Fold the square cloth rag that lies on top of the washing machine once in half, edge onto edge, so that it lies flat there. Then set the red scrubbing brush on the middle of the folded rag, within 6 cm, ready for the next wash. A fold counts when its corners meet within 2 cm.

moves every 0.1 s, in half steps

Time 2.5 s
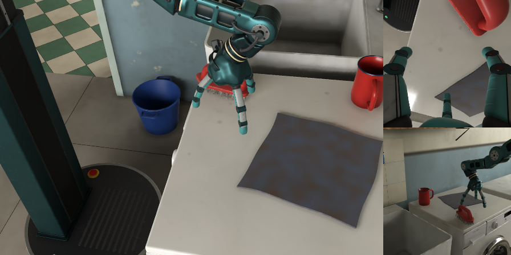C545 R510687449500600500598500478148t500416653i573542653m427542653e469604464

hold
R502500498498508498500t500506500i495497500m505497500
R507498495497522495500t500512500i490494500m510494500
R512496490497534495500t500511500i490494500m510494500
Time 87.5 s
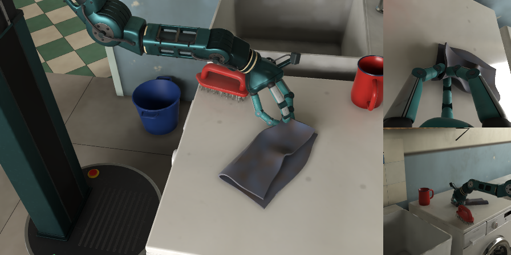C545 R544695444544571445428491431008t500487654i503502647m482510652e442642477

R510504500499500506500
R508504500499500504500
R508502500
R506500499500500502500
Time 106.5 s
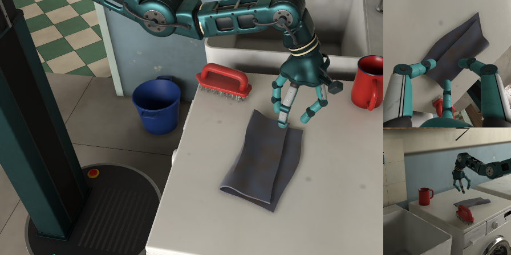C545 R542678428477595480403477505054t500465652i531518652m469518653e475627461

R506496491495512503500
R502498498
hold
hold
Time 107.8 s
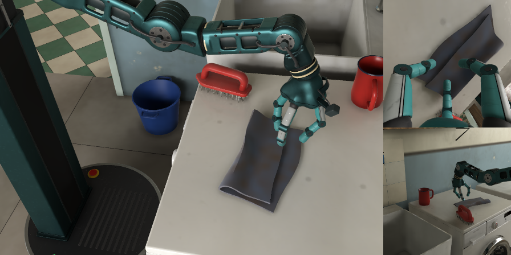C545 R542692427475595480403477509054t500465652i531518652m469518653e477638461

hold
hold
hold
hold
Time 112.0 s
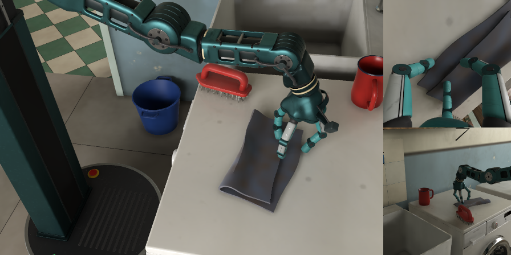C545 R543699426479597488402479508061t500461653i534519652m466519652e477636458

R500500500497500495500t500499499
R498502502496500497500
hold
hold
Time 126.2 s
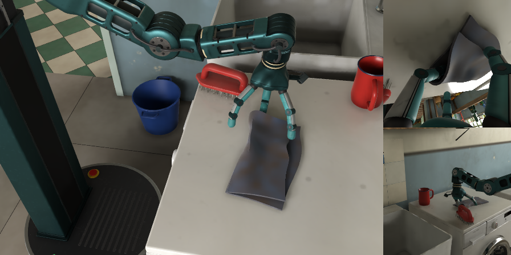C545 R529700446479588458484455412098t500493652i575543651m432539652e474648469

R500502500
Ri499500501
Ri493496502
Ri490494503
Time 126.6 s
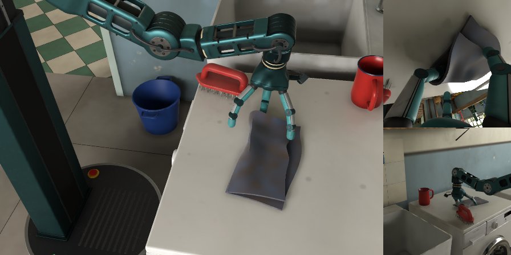C545 R529700446479588458484455412095t500493652i571541653m432539652e474648470

hold
Ri492495501
Ri493496501
Ri493496500
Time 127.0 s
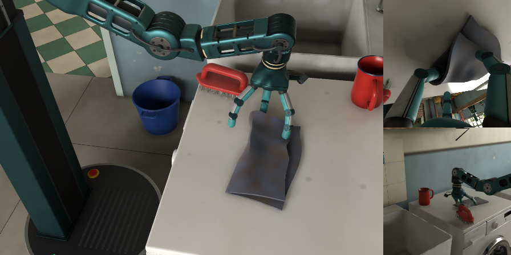C545 R529700446479588458484455412087t500493652i561535654m432539652e474648470

Ri494496500
Ri494497499
Ri494497499
Ri494497499
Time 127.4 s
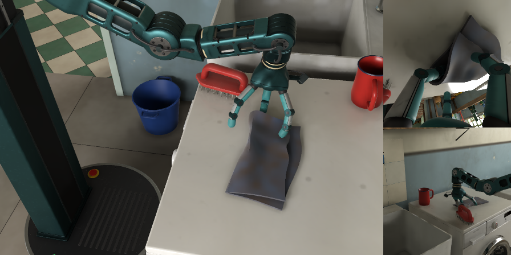C545 R529700446479588458484455412081t500493652i553531654m432539652e474648470

Ri494497499
hold
hold
R500502500502500502500
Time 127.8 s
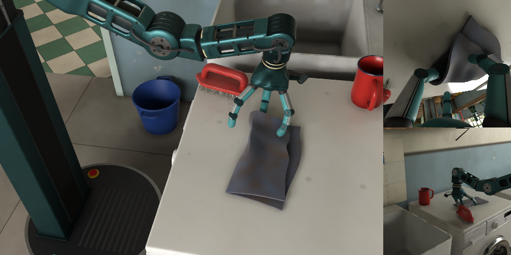C545 R529700446479588458484455412078t500493652i549528653m432539652e474648470

R502502498505500505500
R502500498509500508500
R502500498510500510500
R500502498507500508500
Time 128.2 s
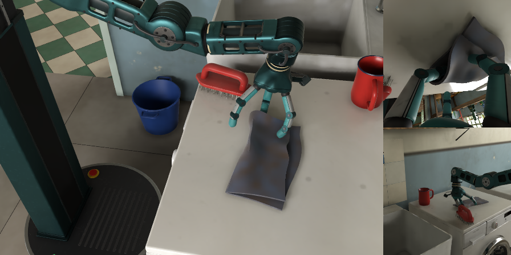C545 R529700446473589463487459410077t500493652i549528653m432539652e478641468

hold
R500502500
hold
Ri503502500
Ri509505500
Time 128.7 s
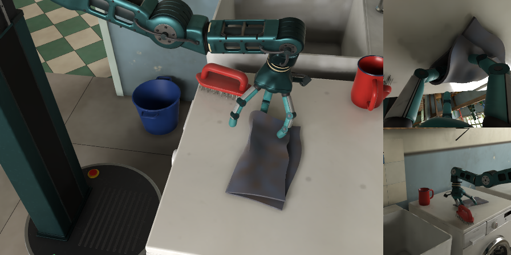C545 R529700446473589463487459410078t500493652i549528653m432539652e478639467

hold
Ri509505500
Ri507504500
Ri506504500
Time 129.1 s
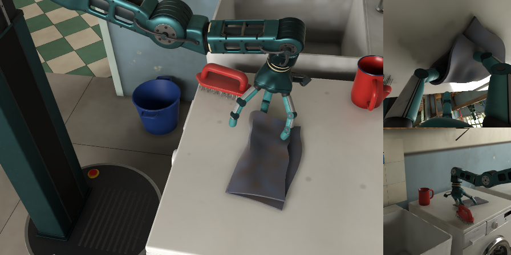C545 R529700446473589463487459410085t500493651i558534653m432539652e478639467

Ri506503500
Ri506503500
Ri506503500
Ri506503499
Ri506504499
Ri506503499
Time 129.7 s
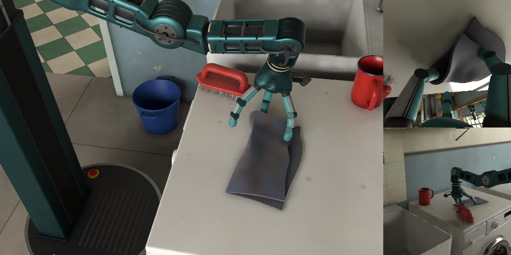C545 R529700446473589463487459410091t500493651i566538653m432539652e478639467

Ri505503499
Ri505503499
R500498500496500497500i505503499
R500494502492500490500i505503499
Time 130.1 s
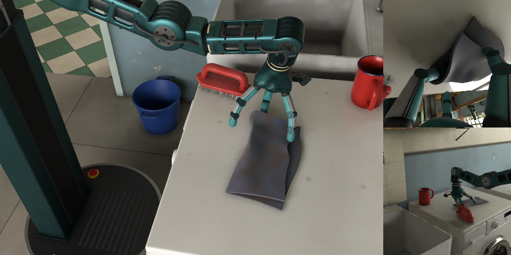C545 R529700446475589462486458410097t500493652i573542652m432539652e478640467

R496494507490498488500
R497496516491494494500
R497496522494490499500
R499498524498488502500
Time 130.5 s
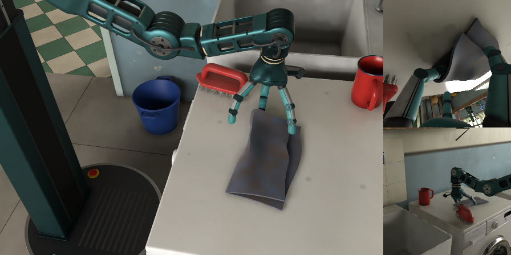C545 R529699449481588456489454412099t500492652i576544651m432539652e474649471

R501500516500492502500
R500500508500496502500
hold
hold
hold
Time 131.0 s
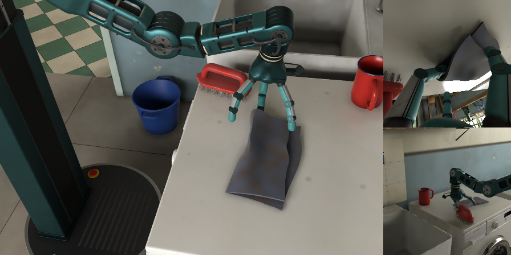C545 R529699451481588455492453412099t500492652i576544651m432539652e474650473

Ri495497501
Ri489494504
Ri489494503
Ri489494502
Ri492495501
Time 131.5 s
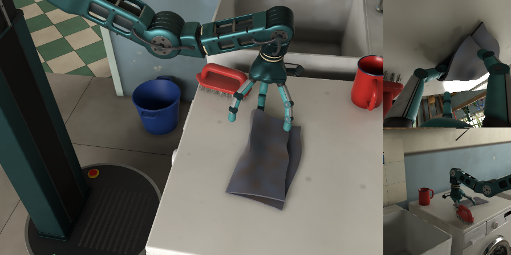C545 R529699451481588455492453412090t500492652i564537655m432539652e474650473

Ri492496500
Ri493496500
Ri493496500
Ri493496499
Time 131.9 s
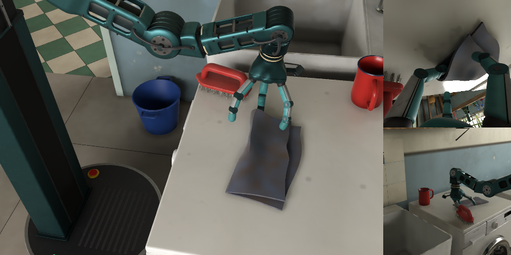C545 R529699451481588455492453412083t500492652i555532655m432539652e474650473

Ri494497499
Ri495497498
Ri495497498
hold
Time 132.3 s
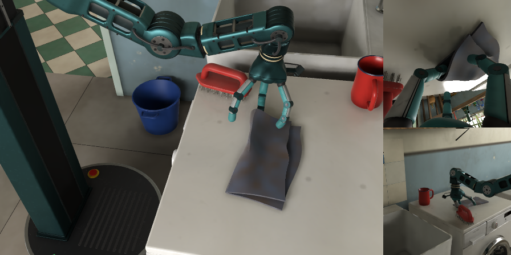C545 R529699451481588455492453412077t500492652i546527653m432539652e474650473

R502502500503498505500
R504506501507496508500
R504506499508496510500
R504506499506496509500
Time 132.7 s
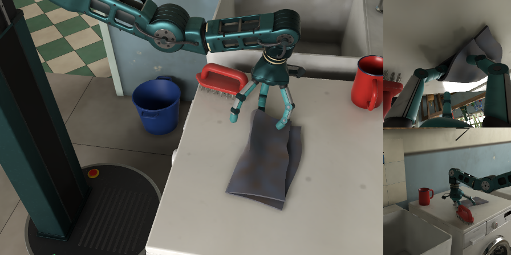C545 R529700451477588459497457410075t500493652i545526652m432539652e477644472

R502504500
R500502502502498502500
hold
hold
Ri511506500
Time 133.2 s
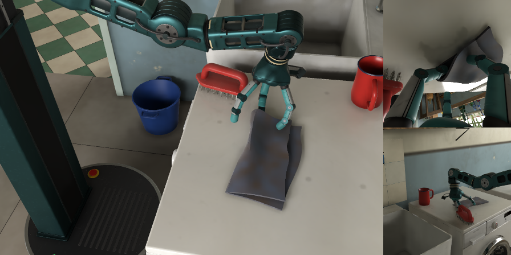C545 R529700451476588459499458409075t500493652i545526652m432539652e478641471

hold
Ri510506500
Ri508505500
Ri507504500
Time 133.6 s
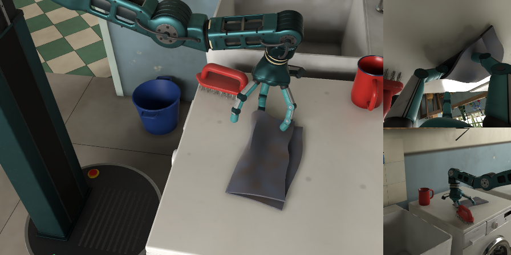C545 R529700451476588459499458409082t500493652i555532653m432539652e478641471

Ri507504500
Ri506504500
Ri506504500
Ri506503500
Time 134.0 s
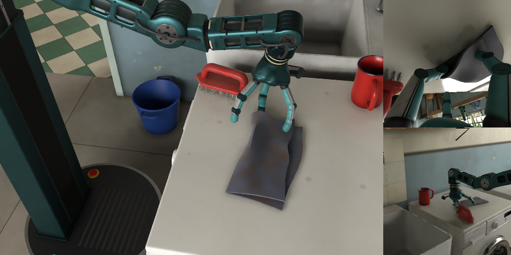C545 R529700451476588459499458409087t500493652i561535653m432539652e478641471

Ri506503500
Ri506503499
Ri506504499
R502500500500502498500i506503499
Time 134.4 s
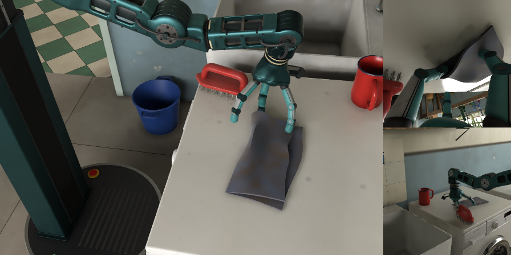C545 R529700451476588459499458409092t500493652i567539653m432539652e478641471

R503488507500504492500i505503499
R502474511501510486500i505503499
R503458507505520485500i505503499
R503448496510532484500
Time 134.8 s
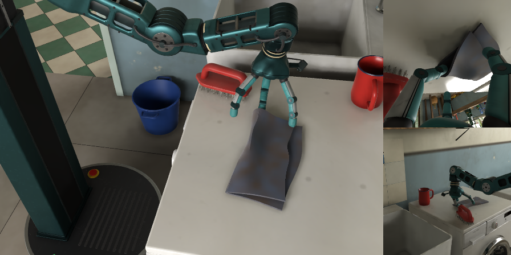C545 R530695453481591462488460409098t500492652i574543651m432539652e475647471

R502462488512544482500
R499482485510550482500
R499492484508552483500
R498492481508554481500
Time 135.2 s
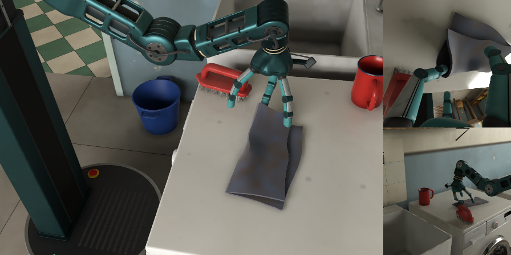C545 R530690451482595476452470417099t500492652i576544651m432539652e472651467

R498492481508554481500
R496492481508552481500
R496492481508552481500
R496494481506552481500
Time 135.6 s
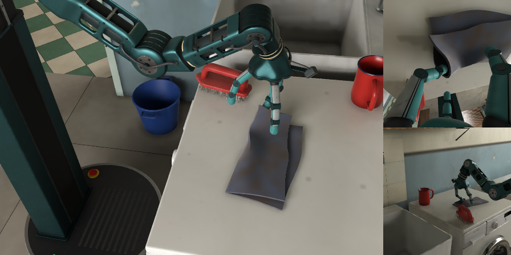C545 R530688447489599488420484442099t500492652i576544651m432539652e466657463

R498494481506552481500
R498494481508552481500
R496492481508554481500
R495492483508552481500
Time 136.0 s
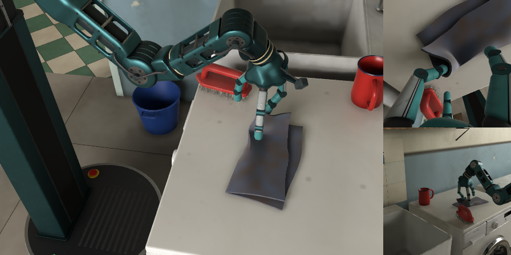C545 R530686443500600496403499478099t500492652i576544651m432539652e460663462

R497494485505544485500
R497496487504534489500
R497498493502520492500
hold
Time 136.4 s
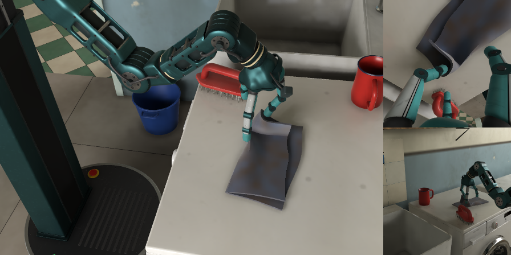C545 R529685440509600498400509504099t500492652i576544651m432539652e457667463

R500500500500502500500
hold
hold
hold
hold
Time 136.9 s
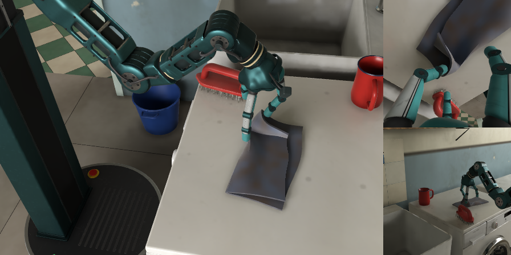C545 R529685440509600498401509504099t500492652i576544651m432539652e457667463

Rt500489500i495497501m506496501
Rt500491498i490494503m517490503
Rt500490498i489494503m517490503
Rt500486501i489494503m517490502
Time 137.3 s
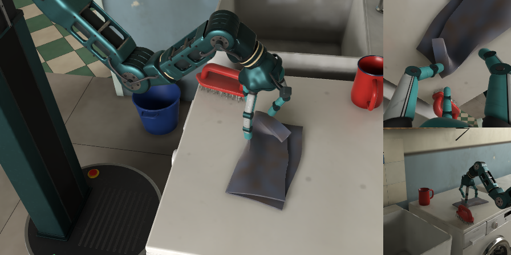C545 R529685440509600498401509504087t500481651i566538654m447530655e457667463

Rt500483502i491495501m517490500
Rt500482502i493496501m517490499
Rt500482500i494496500m515491498
Rt500485500i494497500m511494498
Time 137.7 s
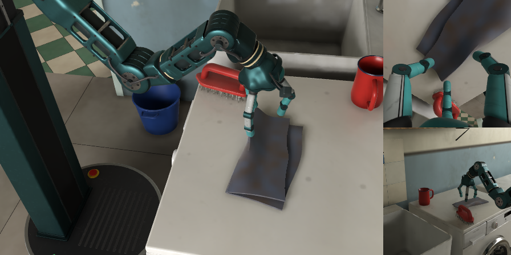C545 R529685440509600498401509504081t500458653i557533655m467519654e457667463

Ri495497499
Ri495497499m503498499
Ri495497499
Ri495497499
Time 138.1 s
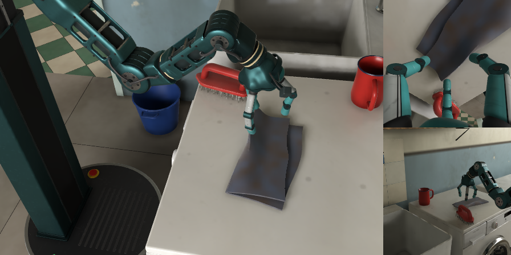C545 R529685440509600498401509504077t500452653i550529654m471517653e457667463

Ri496497499
Rt500511500i492496499m489506500
Rt500512503i485491499m484509502
Rt500508504m484510502
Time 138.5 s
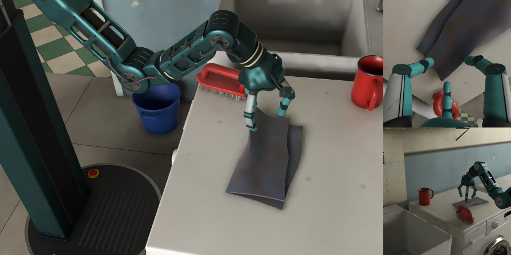C545 R529685440509600498401509504070t500461655i539522653m460523654e457667463

Rt500509503i488493500m483510500
Rt500513501i492495500m483510499
Rt500516499m484509498
Rt500517498
